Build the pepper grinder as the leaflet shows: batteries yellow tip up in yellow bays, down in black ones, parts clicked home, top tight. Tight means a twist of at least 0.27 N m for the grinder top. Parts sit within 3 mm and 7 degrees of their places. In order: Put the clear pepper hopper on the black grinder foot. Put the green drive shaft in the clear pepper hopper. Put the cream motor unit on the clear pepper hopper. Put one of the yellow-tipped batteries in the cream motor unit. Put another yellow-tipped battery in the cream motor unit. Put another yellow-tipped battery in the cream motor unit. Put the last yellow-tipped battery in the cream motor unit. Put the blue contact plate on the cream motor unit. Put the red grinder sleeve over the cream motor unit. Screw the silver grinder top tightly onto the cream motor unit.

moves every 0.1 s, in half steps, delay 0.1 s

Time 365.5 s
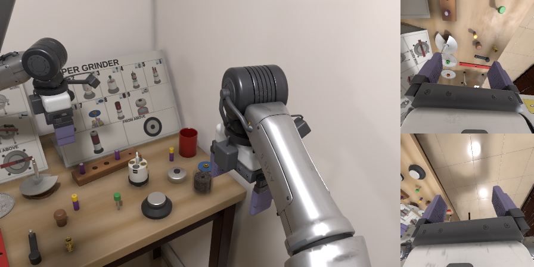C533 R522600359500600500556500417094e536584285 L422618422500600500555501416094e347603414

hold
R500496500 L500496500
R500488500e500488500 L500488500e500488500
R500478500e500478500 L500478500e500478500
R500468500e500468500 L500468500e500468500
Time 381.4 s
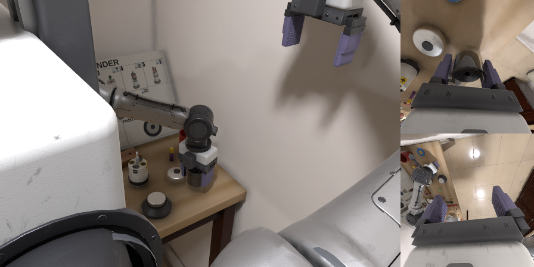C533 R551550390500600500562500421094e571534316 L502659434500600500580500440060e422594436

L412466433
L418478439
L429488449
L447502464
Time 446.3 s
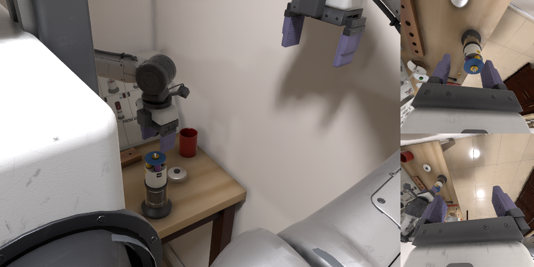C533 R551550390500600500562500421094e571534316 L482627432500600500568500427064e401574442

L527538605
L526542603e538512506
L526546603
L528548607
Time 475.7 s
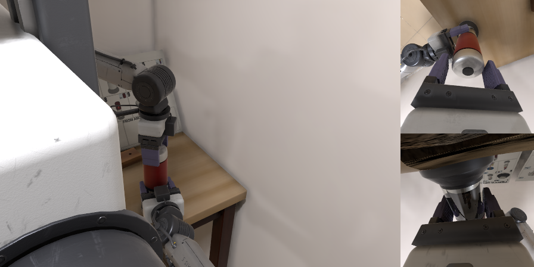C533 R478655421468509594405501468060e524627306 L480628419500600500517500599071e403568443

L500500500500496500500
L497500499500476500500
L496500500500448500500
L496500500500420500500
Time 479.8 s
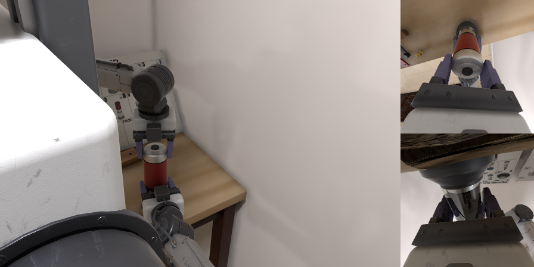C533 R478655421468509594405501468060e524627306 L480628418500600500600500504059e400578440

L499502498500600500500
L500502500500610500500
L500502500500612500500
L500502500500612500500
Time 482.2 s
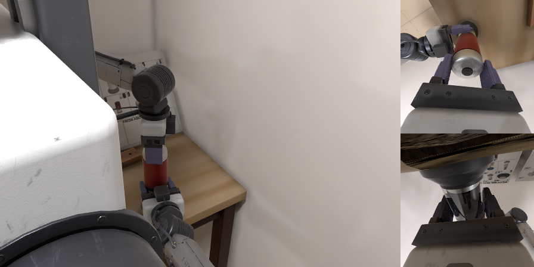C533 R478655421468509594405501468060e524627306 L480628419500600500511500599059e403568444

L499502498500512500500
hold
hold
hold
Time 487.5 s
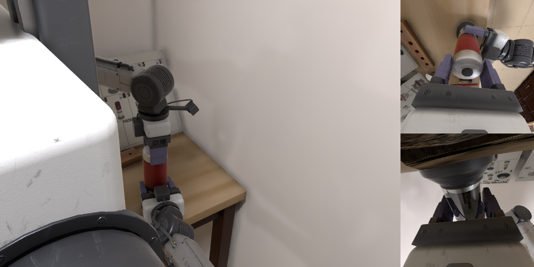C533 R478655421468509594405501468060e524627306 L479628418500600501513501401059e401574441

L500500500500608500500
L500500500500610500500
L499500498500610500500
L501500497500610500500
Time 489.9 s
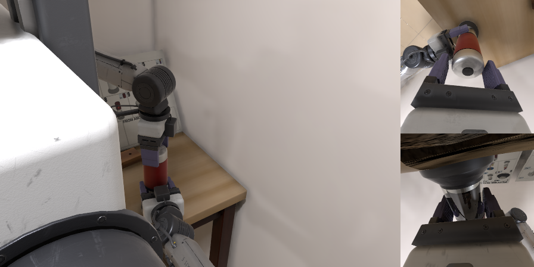C533 R478655421468509594405501468060e524627306 L480628419500600500519500598071e403568443

L497500499500420500500
L500500500500400500500e498500501
L500500500500392500500
L500500500500390500500
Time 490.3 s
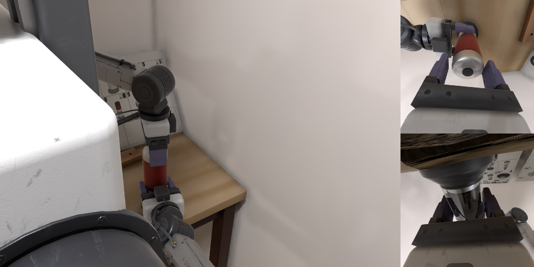C533 R478655421468509594405501468060e523628306 L479628419500600500455500589071e402569443

L499502498500390500500
L499502498500390500500
L497500499500390500500
L498500501500390500500
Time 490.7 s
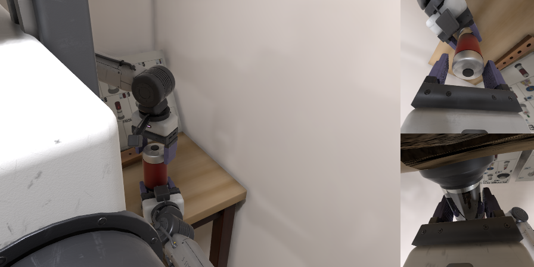C533 R478655421468509594405501468060e523628306 L479628419501600500407501537071e402570443

L500500500500390500500
L499500498500390500500e502502499
L499500498500390500500
L500500500500390500500
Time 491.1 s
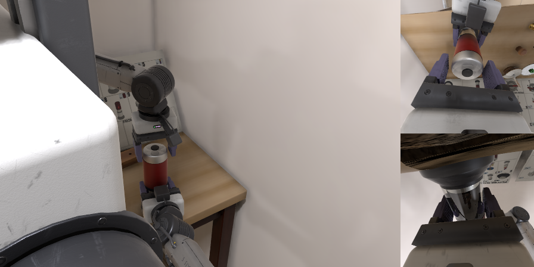C533 R478655421468509594405501468060e523627306 L479628418501600500410501457071e402572442

L500500500500390500500
L497500499500390500500
L497502499500390500500
L500502500500390500500
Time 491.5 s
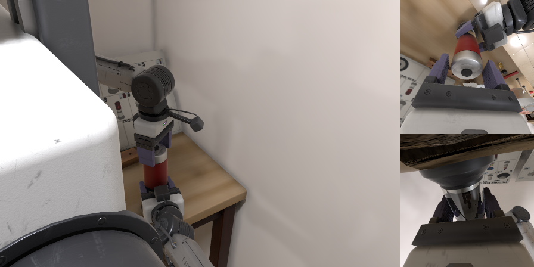C533 R478655421468509594405501468060e523627306 L479628418500600501470501405071e401573442

L500500500498390501500e502504499
L500500500498390501500
L500500500500390500500
L499500498500390500500
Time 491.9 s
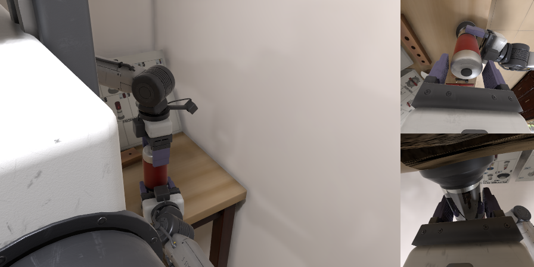C533 R478655421468509594405501468060e523627306 L479628418500600500550500413071e401575441

L499500498500390500500
L500500500500394500500
L500500500500414500500
L498500501500438500460e500498500
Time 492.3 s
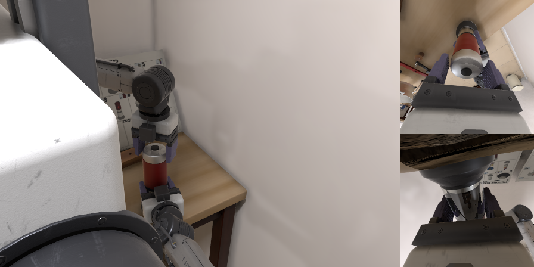C533 R478655421468509594405501468060e523627306 L480628418499600500599501485071e401578440

L497502499500466500460
L499500498500488500460
L499500498
L500500500500500500460
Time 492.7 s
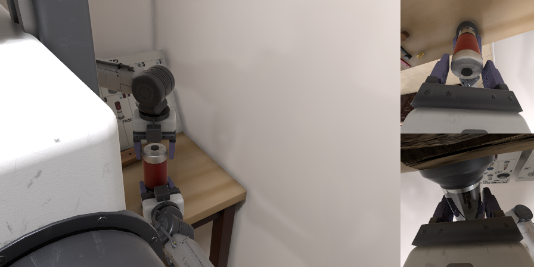C533 R478655421468509594405501468060e524627306 L480628418499600500600501507063e401577440

L500500500500502500490
L500500500500502500490
L500500500500500500490
hold
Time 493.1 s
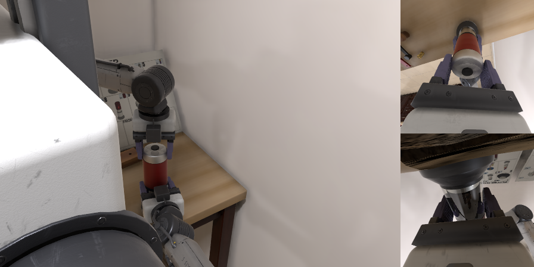C533 R478655421468509594405501468060e523627306 L480628418499600500600501506059e401577440

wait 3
L501500497500526500500
L501500497500556500500
L499500498500584500500
L499500498500602500500
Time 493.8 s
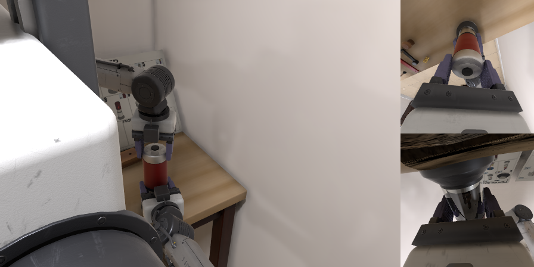C533 R478655421468509594405501468060e524627306 L480628418499600500599501487059e401577441

L499500498500612500500
L499500498500614500500
L499500498500614500500
L499500498500614500500
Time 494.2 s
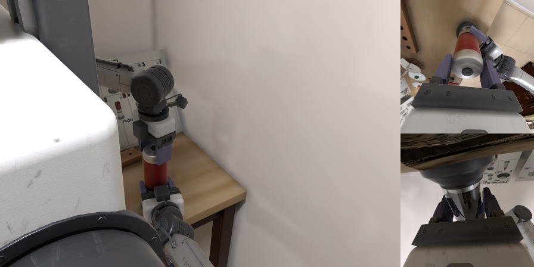C533 R478655421468509594405501468060e524627306 L479628418500600501551501414059e401575441

L500502500500614500500e500486504
L500502500500614500500
L500502500500612500500
L500500500500612500500
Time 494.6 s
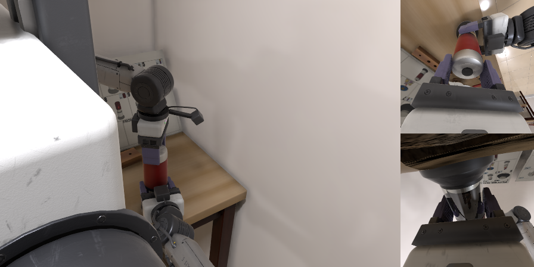C533 R478655421468509594405501468060e524627306 L478628418500600501479501402059e401573442

L500500500500614500500
L500500500500614500500
L500500500500612500500
L502500499500614500500
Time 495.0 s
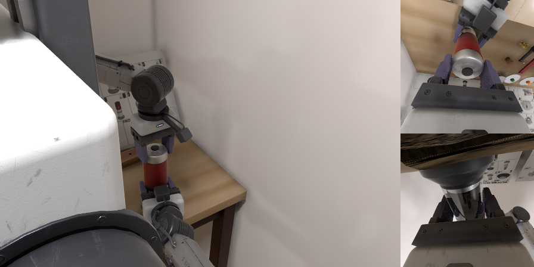C533 R478655421468509594405501468060e524627306 L478628419501600500413501451059e401572442

L502500499500614500500e505490504
L502500499500614500500
L502500499500612500500
L502500499502610499500
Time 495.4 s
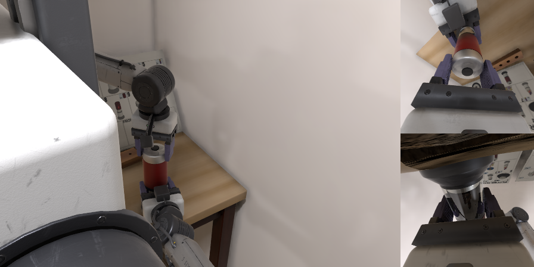C533 R478655421468509594405501468060e524627306 L479628419500600500410500543059e402570443

L502500499502594499500
L502500499500576500500
L502502499500558500500
L502502499500544500500
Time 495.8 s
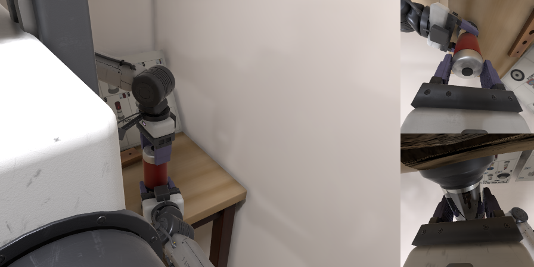C533 R478655421468509594405501468060e524627306 L479628419500600500454500589059e402569443

L502502499500534500500
L500502500500524500500
L500502500500514500500
hold
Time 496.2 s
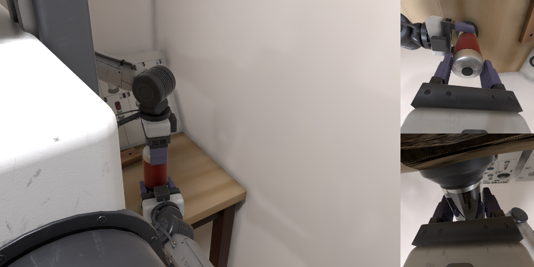C533 R478655421468509594405501468060e523627306 L480628419500600500475500597059e403569443

hold
L499502498500516500500
L501502497500530500500
L501502497500530500500e504494502
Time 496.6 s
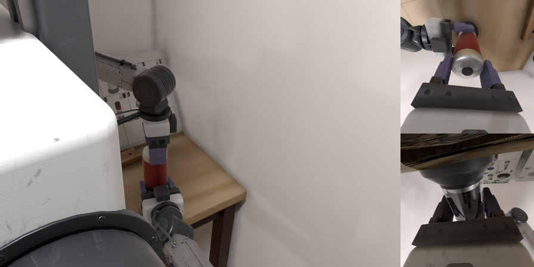C533 R478655421468509595405501468060e523628306 L480628419500600500483500599059e403569443

L499502498500524500500
L499500498500520500500
L501500497500516500500
L501500497500510500500
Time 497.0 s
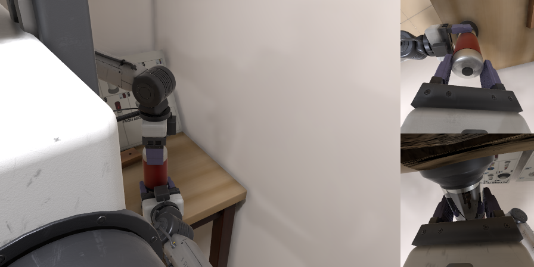C533 R478655421469509595405501469060e523628306 L480629419500600500499500600058e403568443

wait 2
L499504498
L499506498
L501508497
L501508497500502500516
hold
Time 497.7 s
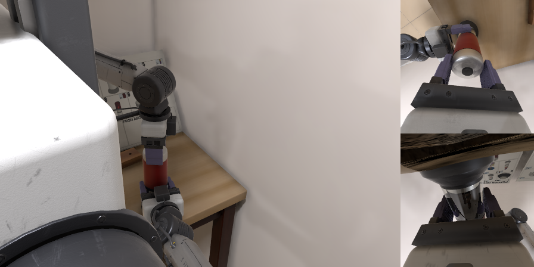C533 R478655421469509595405501469060e523628306 L480629419500600500501500600058e403568443

hold
hold
L498500501
hold
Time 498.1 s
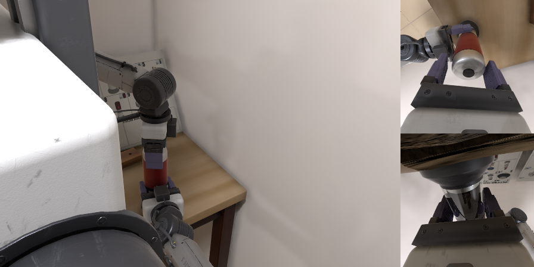C533 R478655421468509594405501468060e523628306 L480630419500600500502500600074e403569443

L498496501
L500478500
L499456498
L499446498
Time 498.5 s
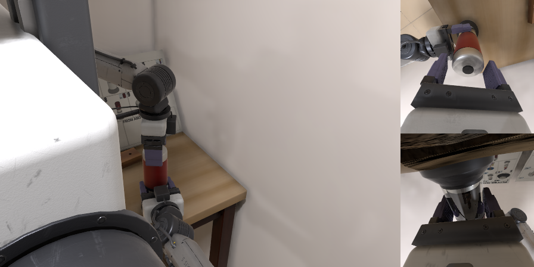C533 R478655421468509594405501468060e523627306 L480625419500600500502500600074e403567444

L501446502500498500500
R498496497 L516460511500482500500
R498486497 L530474520500462500500
R497472499 L537482520498454501500
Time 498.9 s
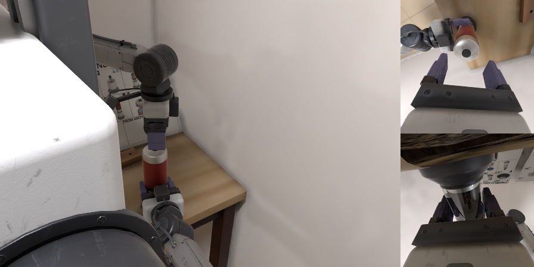C533 R478655421468510594405501468060e523628305 L482616421500600500492500600074e403565444

R499464503e430534464 L537482524500454500500
R499474503e445524474 L537480524500454500500
R500486500e478510490 L535482521500458500500
Re497502499 L524488514500474500500
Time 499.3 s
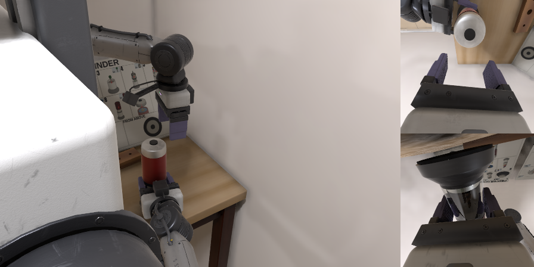C533 R478651421468510594405500467060e512634299 L490612425500600499459501591074e410565445

Re501498502 L509496507
R498496501e503498501
Re500500500
Re500500500
